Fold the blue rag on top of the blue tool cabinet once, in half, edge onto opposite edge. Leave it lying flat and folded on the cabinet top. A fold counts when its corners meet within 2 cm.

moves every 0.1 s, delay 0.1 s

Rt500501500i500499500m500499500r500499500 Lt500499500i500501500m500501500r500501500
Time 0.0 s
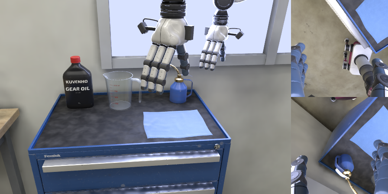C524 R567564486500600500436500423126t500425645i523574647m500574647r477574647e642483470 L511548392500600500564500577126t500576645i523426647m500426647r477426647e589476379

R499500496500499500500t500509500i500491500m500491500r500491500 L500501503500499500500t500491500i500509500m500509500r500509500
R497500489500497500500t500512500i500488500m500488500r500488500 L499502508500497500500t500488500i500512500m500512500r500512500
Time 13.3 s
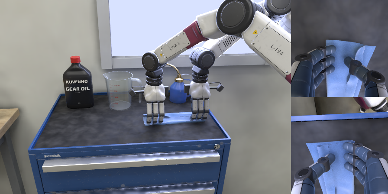C524 R547613462499600500514500401016t500482645i523515646m500516646r477516646e612512479 L504613455500600500487500599016t500518645i523484647m500484646r477484646e558514412

Rt500479499i500522499m500517500r500517500 Lt500518500i500482500m500482500r500482500
R500501500t500467498i500528499m500524500r500520501 L500501501t500525500i500480500m500476500r500476500
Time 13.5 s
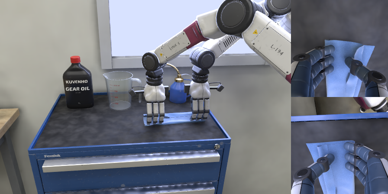C524 R547613462499600500514500401024t500479645i523520646m500520646r477520646e612512479 L504613455500600500487500599025t500522645i523480647m500479647r477480646e558514412

Rt500464496i500535497m500522500r500523500 Lt500523500i500478500m500478500r500477500
Rt500469496i500529497m500516500 L500502500i500483500r500483500
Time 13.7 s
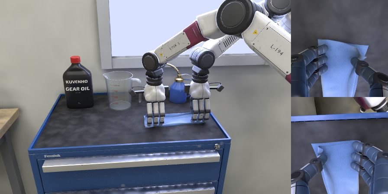C524 R547613462499600500514500401054t500461645i523537646m500534647r477533647e612512479 L504613455500600500487500599052t500535645i523467647m500465647r477466647e558514412

R500501500t500484498i500516499m500512500r500512500 Lt500510500i500486500m500490500r500488500
Rt500502501i500497501m500508499r500507499 Lt500504500i500490500r500492500
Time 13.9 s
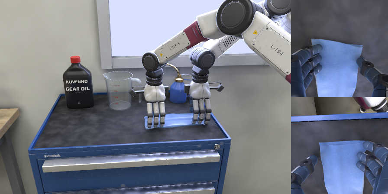C524 R547613462499600500514500401083t500443642i523556644m500544647r477543647e612512479 L504613455500600500487500599071t500545645i523457647m500456647r477456647e558514412

Rt500510503i500489503r500503500 L499501500i500493499
R500501500t500511503r500501500
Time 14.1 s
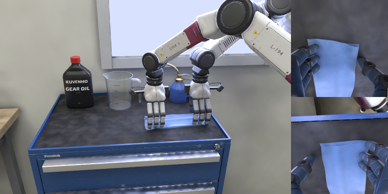C524 R547613462499600500514500401087t500443643i523555645m500548646r477547646e612512479 L504613455500600500487500599077t500547645i523452647m500453647r477451647e558514412

R499501501i500493501m500499500r500499500
R499501502i500495500 L500501501i500499500r500500499
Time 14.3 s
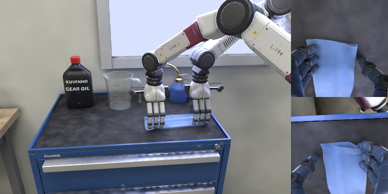C524 R547613462499600500514500401082t500450645i523549647m500549646r477547647e612512479 L504613455500600500487500599077t500547645i523449646m500452647r477450647e558515412

R499501503m500497501 L499501503i500503501m500501500
R500501503t500501500i500497500r500499500 L499501504i500505501r500501500
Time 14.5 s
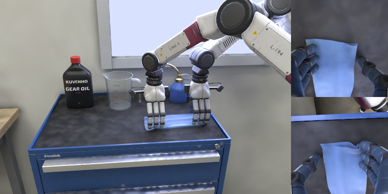C524 R547613462499600499514499401079t500452645i523547646m500549646r477547646e612512479 L504613455500600500487500599077t500547645i523449646m500452647r477450646e558515412

R500501503m500498501 L499501504m500502500r500502501
R499501504i500498500r500498500 L500501503i500504500m500503500r500503501
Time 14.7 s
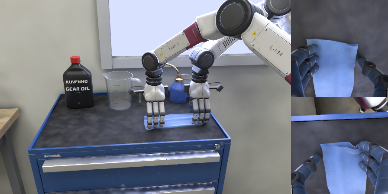C524 R547613463499600499514499401078t500452645i523546646m500548647r477547646e612513479 L504613456500600500487500599077t500547645i523451647m500452647r477451646e557515412

R499501504m500498500 L500501503i500504500
R500501504m500497500r500499500 L499501503r500502500
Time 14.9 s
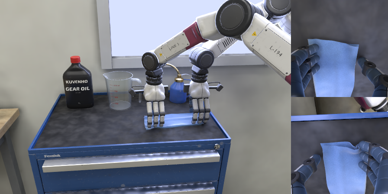C524 R547613463499600499514499401078t500452645i523545646m500547647r477546646e613513480 L504613457500600500487500599076t500547645i523453647m500453647r477452647e557516412

R500501503i500499501 L499502503m500502500r500502500
R499501503 L499502503i500502500r500502500
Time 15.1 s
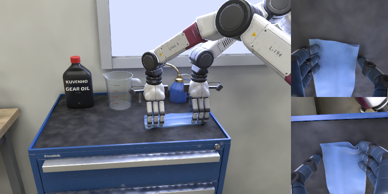C524 R547613464499600499514499401077t500452645i523545646m500546647r477546646e613513480 L504613457500600500487500599076t500547645i523454647m500454647r477453647e557516413

R499501503 L499501504r500502500
R499502504 L499501504
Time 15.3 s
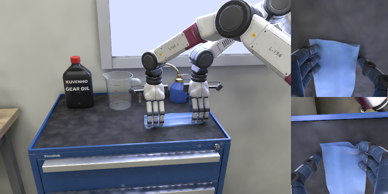C524 R546613465499600499514499401076t500452645i523545647m500546647r477546646e613513480 L503613458500600500487500599075t500547645i523454646m500454646r477453647e557517413

R499502504i500499500 L499501504r500502500
R499501503 L499501503
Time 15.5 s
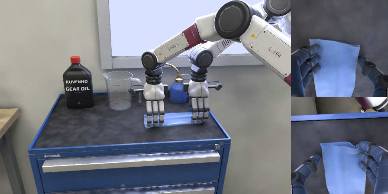C524 R546613465500600499514499401076t500452645i523546647m500546647r477546646e613513481 L503613458500600500487500599075t500547645i523455646m500454646r477454646e557517413

R499501503 L499501503
R499501503 L499502503
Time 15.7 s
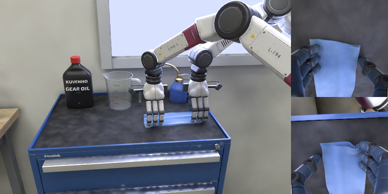C524 R546613466500600499514499401076t500452645i523546647m500546647r477546646e613513481 L503613459500600500487500599075t500547645i523455646m500454646r477455646e557518413

R499501504 L500501504i500500501
L500501504
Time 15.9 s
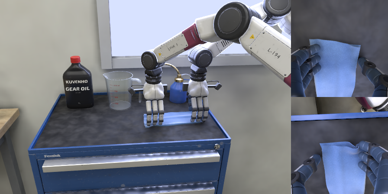C524 R546613467500600499514499401076t500452645i523546647m500546647r477546646e613513481 L503613460500600500487500599075t500547645i523455646m500454646r477455646e557518414

R499501503 L499502504
R499501503 L499502503i500501500m500499500r500500501
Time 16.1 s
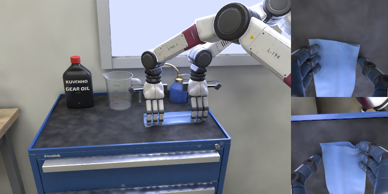C524 R546613467500600499514499401076t500452645i523546647m500546647r477546646e613514482 L503613460500600500487500599075t500548645i523454647m500455646r477455646e557519414

R499502504i500500499 L499502503
L499501503
